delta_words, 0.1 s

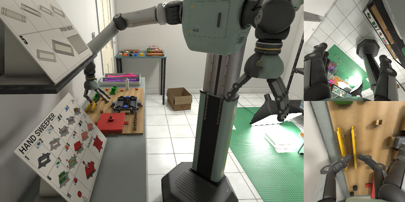R -382 534 1189, 0 100 0, 100 0 4, 15, tips 0 -17 145, 23 102 129, 0 15 146, -23 98 133. L 295 242 516, 0 100 0, -72 0 69, 126, tips 0 76 145, 23 -74 147, 0 -74 147, -23 -74 147. Base. Camera 1400, 0 41 91, 100 0 0

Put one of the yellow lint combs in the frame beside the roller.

R down 3 close 3t500503500i500500500m500497500r500504496 L right 0 tipaway 0 B500500500
